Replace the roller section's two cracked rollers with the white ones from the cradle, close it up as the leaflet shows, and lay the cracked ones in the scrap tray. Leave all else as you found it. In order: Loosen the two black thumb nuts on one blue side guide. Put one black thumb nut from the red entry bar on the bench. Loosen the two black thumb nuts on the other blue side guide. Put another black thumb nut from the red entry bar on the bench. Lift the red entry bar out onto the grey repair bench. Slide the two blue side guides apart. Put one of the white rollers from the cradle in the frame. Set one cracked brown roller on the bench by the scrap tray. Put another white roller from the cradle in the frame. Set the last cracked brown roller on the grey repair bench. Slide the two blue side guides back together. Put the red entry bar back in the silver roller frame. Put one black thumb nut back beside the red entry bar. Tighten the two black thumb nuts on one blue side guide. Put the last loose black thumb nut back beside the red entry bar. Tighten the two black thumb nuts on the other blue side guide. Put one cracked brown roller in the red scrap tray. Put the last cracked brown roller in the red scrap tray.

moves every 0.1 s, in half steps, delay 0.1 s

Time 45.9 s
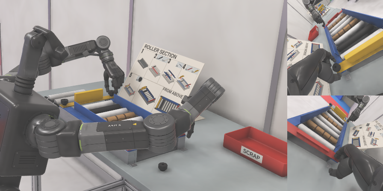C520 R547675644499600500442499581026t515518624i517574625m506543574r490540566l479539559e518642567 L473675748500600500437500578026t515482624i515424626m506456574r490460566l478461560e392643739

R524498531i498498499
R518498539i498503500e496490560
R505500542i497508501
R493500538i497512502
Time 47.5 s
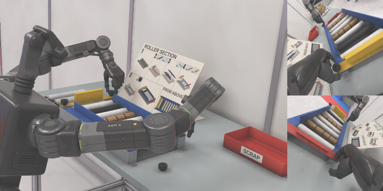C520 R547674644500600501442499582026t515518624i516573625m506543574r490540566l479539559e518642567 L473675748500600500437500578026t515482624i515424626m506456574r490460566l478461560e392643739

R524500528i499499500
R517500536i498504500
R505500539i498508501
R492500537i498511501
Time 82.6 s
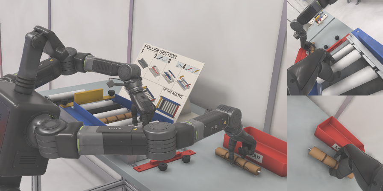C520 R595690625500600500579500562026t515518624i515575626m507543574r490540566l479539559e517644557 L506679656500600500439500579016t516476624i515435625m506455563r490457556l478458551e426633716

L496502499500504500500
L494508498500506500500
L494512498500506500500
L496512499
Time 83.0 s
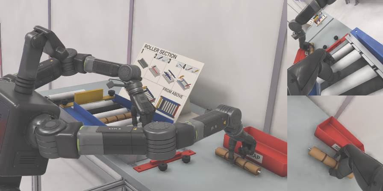C520 R595690625500600500579500562026t515518624i515575626m507543574r490540566l479539559e517644558 L505680656500600500441500580016t516476624i515435625m506455563r490457556l478458551e426634716

L497516500
L497518500
L497512500
hold
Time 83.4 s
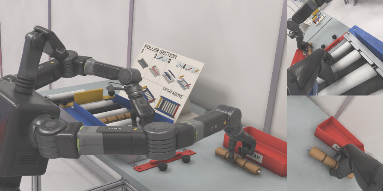C520 R595690625500600500579500562026t515518624i515575626m507543574r490540566l479539559e517644558 L505684656500600500441500581016t516476624i515435625m506455563r490457556l478458551e427636717

hold
Lt500493499i501507499
Lt501500500i500501500
Lt500501500i500499500
Lt500502500i500499500
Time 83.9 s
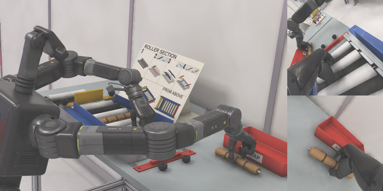C520 R595690625500600500579500562026t515518624i515575626m507543574r490540566l479539559e517644558 L505684656500600500441500581018t516477624i515434626m506455563r490457556l478458551e427636717

Lt500502500i500498500
Lt500503500i500497500
Lt500505500i500492499m500501504r500502504l500501503
Lt500503500m500500506r500501503
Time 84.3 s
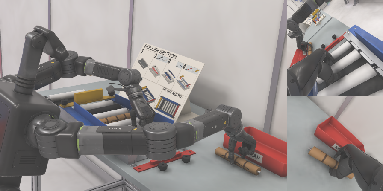C520 R595690625500600500579500562026t515518624i515575626m507543574r490540566l479539559e517644558 L505684656500600500441500581021t515480624i515431626m506455563r490457556l478458551e427636717

Li500495500m500500506r500502507l501502506
Lm500500506r500500504l500501504
Li500497501m500501505r500500504l500500503
Lm500501504r500500502l500500502
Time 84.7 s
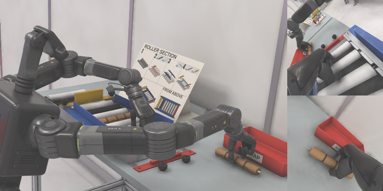C520 R595690625500600500579500562026t515518624i515575626m507543574r490540566l479539559e517644558 L505684656500600500441500581026t515482624i515426625m506456571r490459562l478460556e427636717

R497486500 L498484499m500500502r500500502
R497466500 L498462499m500500501e502480491
R496438502 L497432500m500500501r500501502l500500501e499466489
R494418501 L496412502e499458484
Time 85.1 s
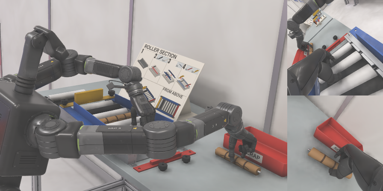C520 R595687625500600500579500562026t515518624i515575626m507543574r490540566l479539559e517643558 L506680656500600500441500581027t515482624i515424626m506456574r490459564l478460558e427635716

R492408501 L489408511i500501500e492460491
R492406501500498500500 L476416527
R475420513500490500500 L457440553l501501501
R446444531500480500500 L438468576
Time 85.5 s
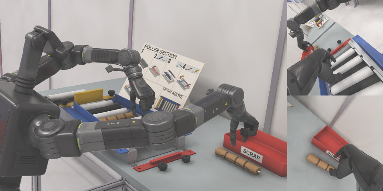C520 R594670625500600500578500562026t515518624i515575626m507543574r490540566l479539559e516637560 L503663659500600500441500581026t515482624i515424626m506457574r490460566l478460559e424626715

R420470544500470500500e495488481 L428490593e428512560
R405488551500466500500e496494476 L422498597e419510559
R400494551500462500500e498496483 L424498595
R398498553500462500500 L424498595
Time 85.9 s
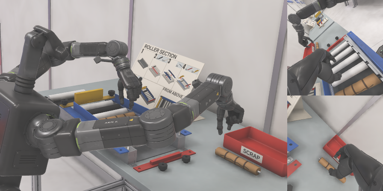C520 R577664635501600500562500578026t515518624i515575626m507543574r490540566l479539559e515634556 L488661679500600500441500581026t515482624i515425626m506457574r490460566l479461560e406628729

R400498554500462500500 L424498595
R400498554502462501500 L424500595500498500500
R400498554500462503500 L424498595e418520530
R401498552499462502500 L424498595e420518524
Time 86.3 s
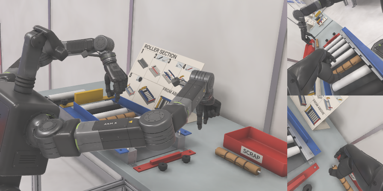C520 R558665645500600500540500592026t515518624i515575626m507543574r490540566l479539559e515635555 L474661697501600500440500580026t515482624i515425626m506457574r490460566l479461560e389633737

R401496552500462500500e501494521 L424496595e427518519
R401496552500464500500e502492524 L424498595e431520515
R400496554502464501500e502492530 L425496596e434516510
R400500554500462503500e505498536 L424500595e439516506
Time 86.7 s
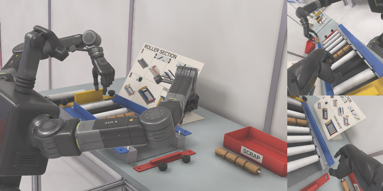C520 R542664655501600500519500598026t515518624i515575626m507543574r490540566l479539559e515634558 L461661714501600500440501580026t515482624i515425626m506457574r490460566l479461560e378635740

R403498554500462500500 L427500595e442516503
R401498552500462500500 L427498595
R402498551500464500500 L425498594
R402498551502462501500 L426496592502498501500
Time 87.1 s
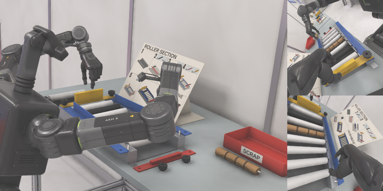C520 R523664665501600500494500600026t515518624i515575626m507543574r490540566l479539559e516633565 L447661733501600500440501580026t515482624i515425626m506457574r490460566l479461560e365639741

R402498551502462501500e499496560 L426498592
R401498552502462501500 L425498594e474502498
R402498551500462500500 L425498594e484498498
R402498551500462500500 L425496594e491496498
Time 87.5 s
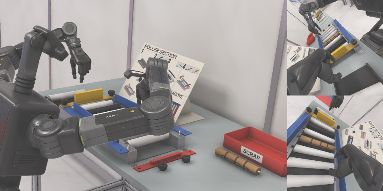C520 R504664676501600500469500595026t515518624i515575626m507543574r490540566l479539559e516632576 L433661752501600500440500580026t515482624i515425626m506457574r490460566l479461560e358641741

R404498549500464500500 L434508585
R404502549500464503500 L445528571
R419514543502468501500e483508571 L463554547
R441536530502478501500 L481576521
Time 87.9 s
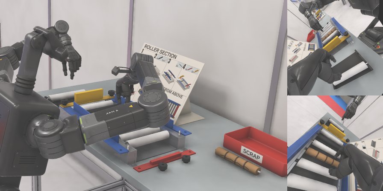C520 R485665687500600500446500584026t515518624i515575626m507543574r490540566l479539559e514633591 L421665768501600500440501580026t515482624i515425626m506457574r490460566l479461560e356642741

R469548514500488500500 L495578504
R489548501 L501564496
R498530499 L502538497
R500514497 L500516497
